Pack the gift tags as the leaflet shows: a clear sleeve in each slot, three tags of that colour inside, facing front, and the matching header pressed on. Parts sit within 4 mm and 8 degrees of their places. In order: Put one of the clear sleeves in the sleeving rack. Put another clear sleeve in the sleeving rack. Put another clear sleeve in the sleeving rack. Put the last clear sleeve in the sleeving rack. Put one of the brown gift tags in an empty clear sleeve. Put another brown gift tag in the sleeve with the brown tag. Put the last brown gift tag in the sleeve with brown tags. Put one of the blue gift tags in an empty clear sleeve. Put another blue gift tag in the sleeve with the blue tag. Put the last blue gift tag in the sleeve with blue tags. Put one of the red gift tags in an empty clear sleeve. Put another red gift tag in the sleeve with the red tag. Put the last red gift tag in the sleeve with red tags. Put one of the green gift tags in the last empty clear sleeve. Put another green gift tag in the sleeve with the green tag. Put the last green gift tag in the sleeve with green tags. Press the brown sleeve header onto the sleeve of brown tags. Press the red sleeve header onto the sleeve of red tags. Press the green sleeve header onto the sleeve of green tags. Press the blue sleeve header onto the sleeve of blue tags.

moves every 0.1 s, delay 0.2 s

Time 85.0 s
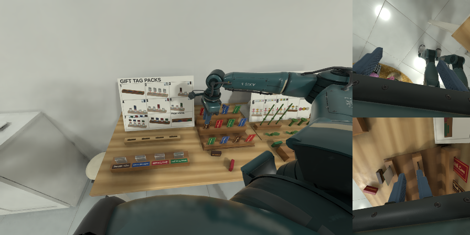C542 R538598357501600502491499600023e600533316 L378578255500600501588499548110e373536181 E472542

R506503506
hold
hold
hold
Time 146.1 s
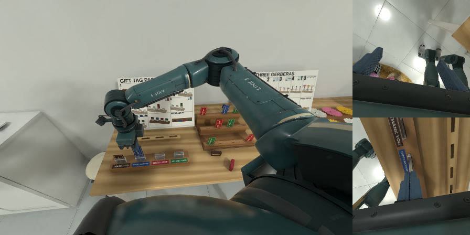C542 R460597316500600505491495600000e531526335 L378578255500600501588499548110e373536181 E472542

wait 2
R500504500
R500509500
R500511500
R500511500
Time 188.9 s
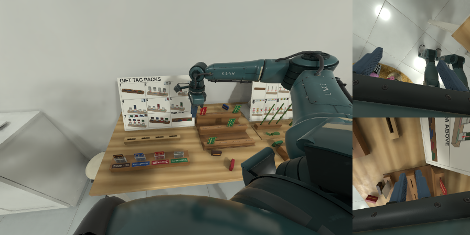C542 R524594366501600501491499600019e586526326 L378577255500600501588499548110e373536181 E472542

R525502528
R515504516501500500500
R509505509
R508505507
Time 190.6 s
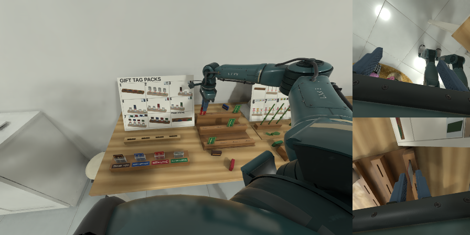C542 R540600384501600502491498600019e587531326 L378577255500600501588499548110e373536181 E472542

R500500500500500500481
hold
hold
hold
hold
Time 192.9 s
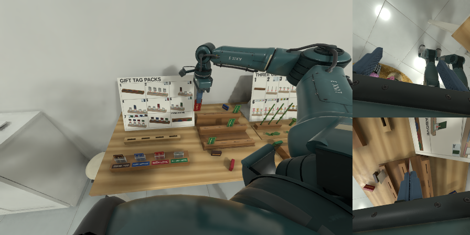C542 R526580369501600502491498600000e587523325 L378578255500600501588499548110e373536181 E472542

R469506463
R468507463500500500500
R467507463
R466506463e476493509
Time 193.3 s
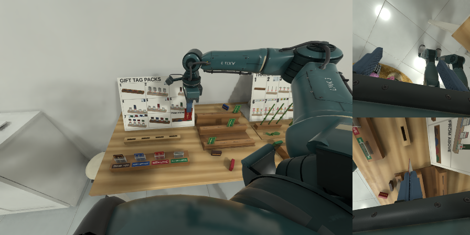C542 R513582354501600502491498600000e584522327 L378577255500600501588499548110e373536181 E472542

R466506462e473492509
R466506462e470493509
R468506462500500501500
R469506461
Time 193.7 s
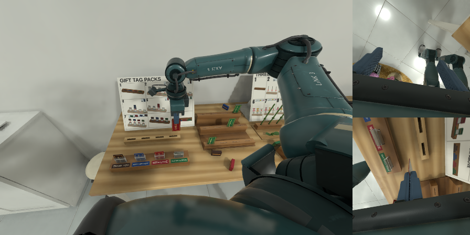C542 R498584338501600503491497600000e574519331 L378577255500600501588499548110e373536181 E472542

R470506463
R478507474500500500500
R487507485
R492506491
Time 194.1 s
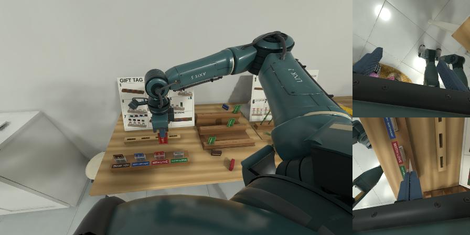C542 R485587322501600503491497600000e559517334 L378577255500600501588499548110e373536181 E472542

R493505492
R495504495
hold
hold
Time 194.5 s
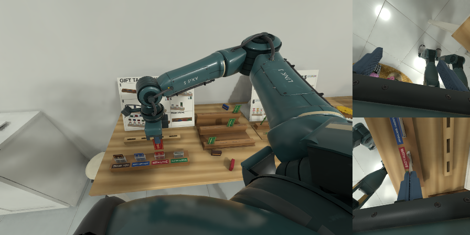C542 R482589318501600503491497600000e553518335 L378577255500600501588499548110e373536181 E472542

hold
R500501501
R499503501
R500506501
R500508500
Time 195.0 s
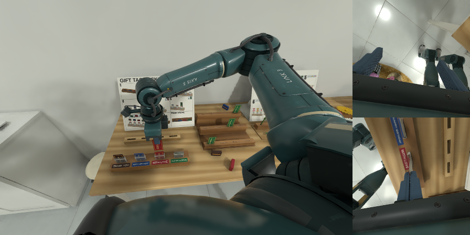C542 R482590319501600503491497600000e553518335 L378577255500600501588499548110e373536181 E472542

R500510500
R500510500
R500506501
R500502500
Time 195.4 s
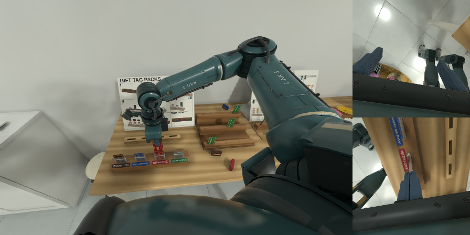C542 R482593319501600503491497600000e552520335 L378577255500600501588499548110e373536181 E472542

hold
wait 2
R500500499
R500502499
R500503499
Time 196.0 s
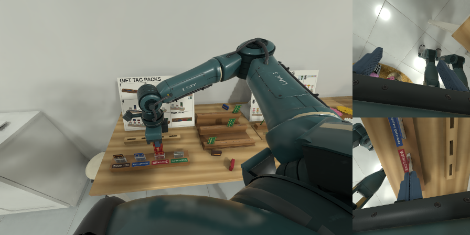C542 R482594319501600503491497600000e552521335 L378577255500600501588499548110e373536181 E472542

R500503500
R500503500
R500504500
R500503500
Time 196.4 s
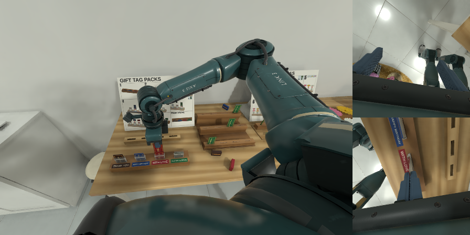C542 R482595318501600503491497600000e551521336 L378577255500600501588499548110e373536181 E472542

R500502500
hold
hold
hold
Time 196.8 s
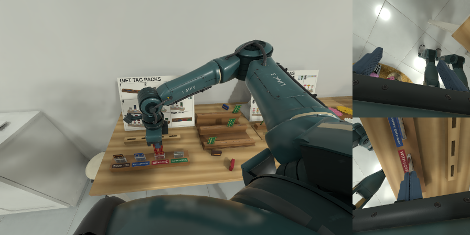C542 R482597318501600503491497600000e551522336 L378577255500600501588499548110e373536181 E472542

R500504500
R500509500e497501500
R500511501
R500510501
R500511500
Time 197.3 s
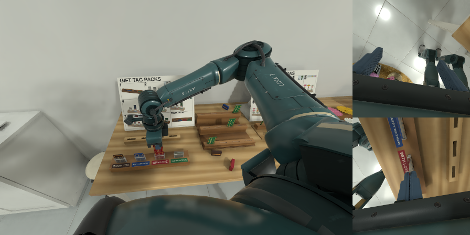C542 R482599318501600503491497600000e551522336 L378577255500600501588499548110e373536181 E472542

R500511500
R500511500
R500510500
R500507500
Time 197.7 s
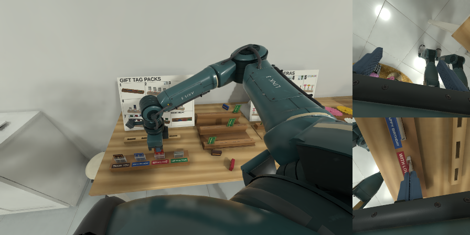C542 R482603319501600503491497600000e550524336 L378577255500600501588499548110e373536181 E472542

hold
hold
hold
R500500500500500500515
hold
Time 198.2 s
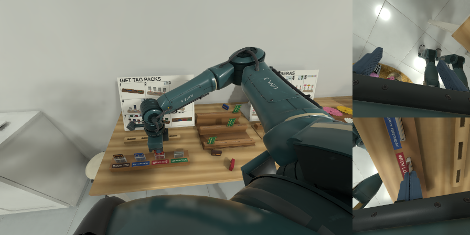C542 R482606319501600503491497600000e549526336 L378577255500600501588499548110e373536181 E472542

hold
hold
hold
hold
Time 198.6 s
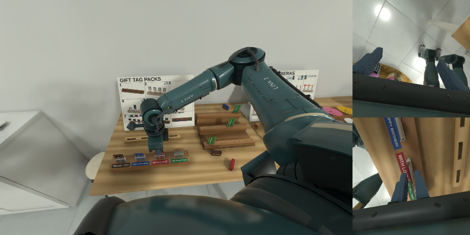C542 R482606319501600503491497600015e549526336 L378577255500600501588499548110e373536181 E472542

R500493500
R500487500
R500489500
R500496500
hold
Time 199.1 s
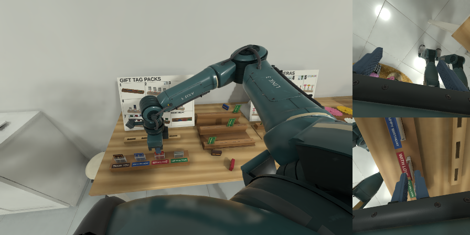C542 R481602319501600503491497600015e550525336 L378577255500600501588499548110e373536181 E472542

hold
R514497504500500500504
R529495509
R541497514
R545500515e550499490
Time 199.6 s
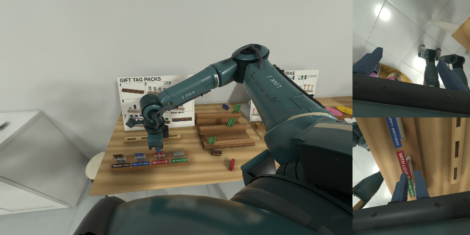C542 R484602319501600503491497600018e553524336 L378577255500600501588499548110e373536181 E472542

R547502515e551501486
R547502515e549504483
R548503515
R548503514
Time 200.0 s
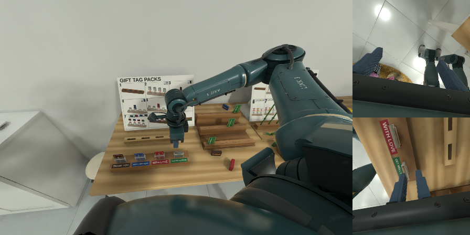C542 R502601325500600503491497600019e573524332 L378577255500600501588499548110e373536181 E472542

R547503514499500499500
R545501515
R546502516
R546504516
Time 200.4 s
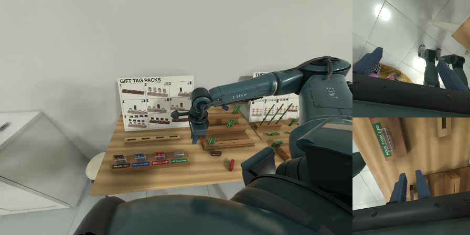C542 R522603331500600502491498600019e594529321 L378578255500600501588499548110e373536181 E472542

R534505512
R520505506
R511505504
R510505504
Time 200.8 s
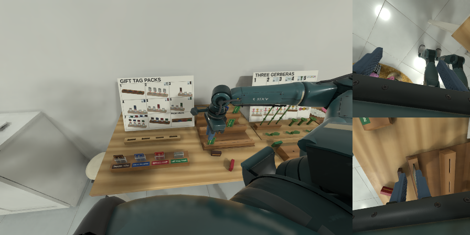C542 R539605337501600502491498600019e607534309 L378578255500600501588499548110e373536181 E472542

R507503503
hold
hold
hold
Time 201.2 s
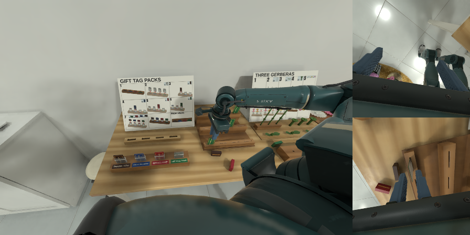C542 R544606339501600502491498600019e610535306 L378578255500600501588499548110e373536181 E472542

R500505500
R500509501
R501512501
R501511501
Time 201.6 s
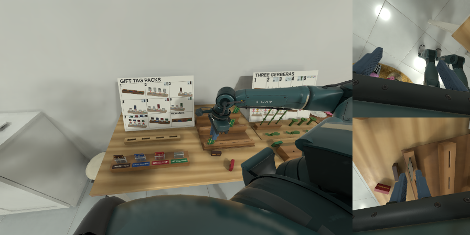C542 R544608339501600502491498600019e609535306 L378578255500600501588499548110e373536181 E472542

R501507500
hold
hold
hold
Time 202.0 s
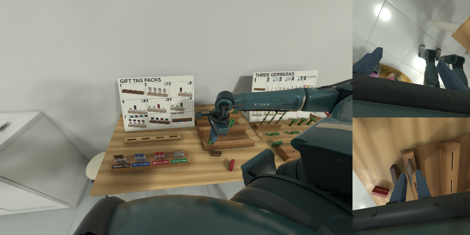C542 R544611339501600502491498600019e609535307 L378578255500600501588499548110e373536181 E472542

R500500500500500500481
hold
hold
hold
hold
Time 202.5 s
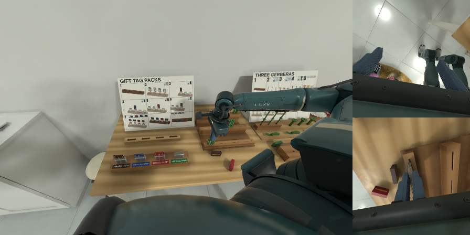C542 R544611339501600502491498600003e609535307 L378578255500600501588499548110e373536181 E472542

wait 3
R499495500
R499490500
R499487500
R500486500
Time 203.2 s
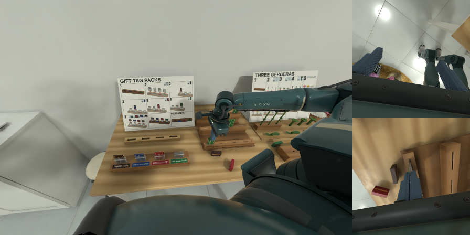C542 R544611339501600502491498600000e609535307 L378578255500600501588499548110e373536181 E472542

R497478498
R494468496
R492463495
R490464494
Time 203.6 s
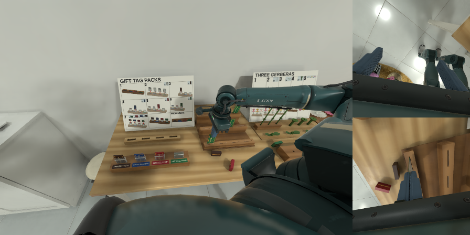C542 R543604339501600502491498600000e610535306 L378578255500600501588499548110e373536181 E472542

R479477489499500500500
R467491485
R461499483498500500500e472484528
R460501484
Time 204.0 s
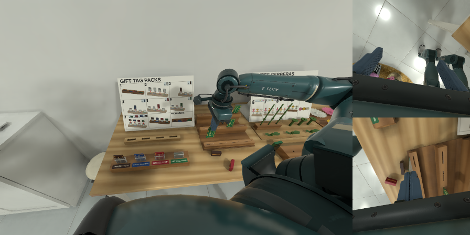C542 R538590336501600502491498600000e608532308 L378578255500600501588499548110e373536181 E472542

R461501484499500500500
R461501483
R461500483498500500500
R463500485e462488520
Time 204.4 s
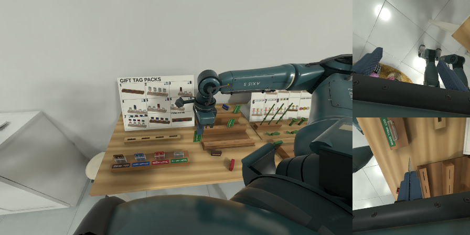C542 R522589329501600500491500600000e595526320 L378577255500600501588499548110e373536181 E472542

R472503489
R483506492
R489507494
R490507496
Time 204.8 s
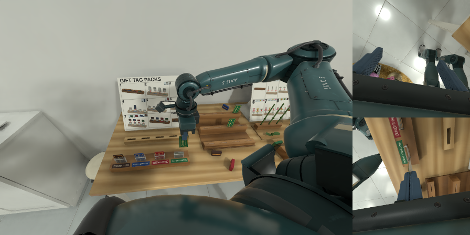C542 R507590323502600499491502600000e580521328 L378577255500600501588499548110e373536181 E472542

R493505497
hold
hold
hold
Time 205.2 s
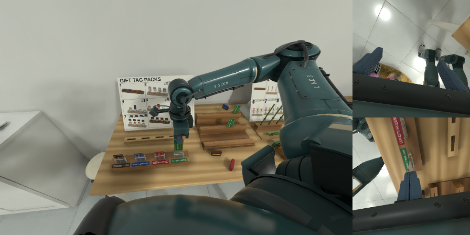C542 R503593321502600498491502600000e575522331 L378577255500600501588499548110e373536181 E472542

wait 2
R501501501
R502503501
R502504501
R501503501
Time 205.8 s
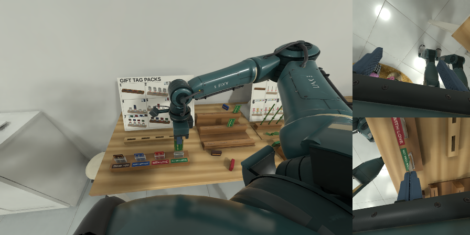C542 R503593321501600498491502600000e575522331 L378577255500600501588499548110e373536181 E472542

hold
R500501500
hold
hold
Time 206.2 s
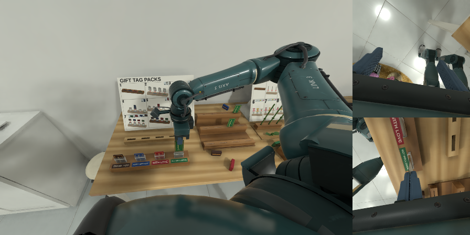C542 R503594321501600498491502600000e576522331 L378577255500600501588499548110e373536181 E472542

R500500499
hold
R499501499
R500503499
R500504500
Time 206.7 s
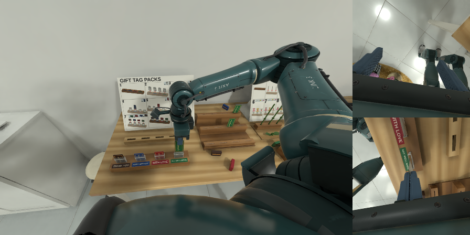C542 R503594321501600498491502600000e576522331 L378577255500600501588499548110e373536181 E472542

R500503500
R500503500
R500503500
hold
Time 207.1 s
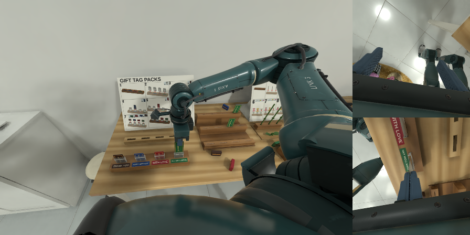C542 R503595321501600498491502600000e575523331 L378577255500600501588499548110e373536181 E472542

hold
hold
R500505500
R500510500
R500513500
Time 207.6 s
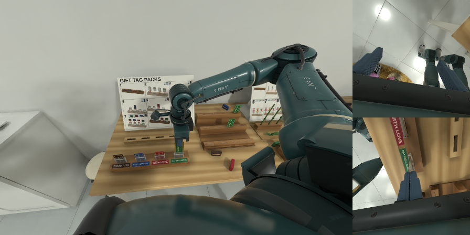C542 R503596321501600498491502600000e575523331 L378577255500600501588499548110e373536181 E472542

R500513500
R500512500
R500512500
R500512500
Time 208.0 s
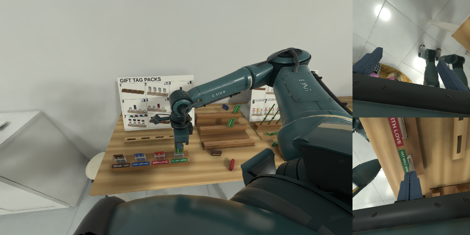C542 R503602321501600498491502600000e574526332 L378577255500600501588499548110e373536181 E472542

R499512500
R499512500
R500511500
R500506500
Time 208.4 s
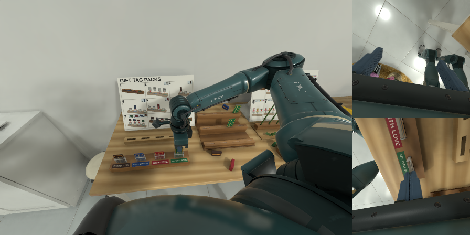C542 R503607321501600498491502600000e573528332 L378577255500600501588499548110e373536181 E472542

hold
R500500500
hold
R500500500500500500515
hold
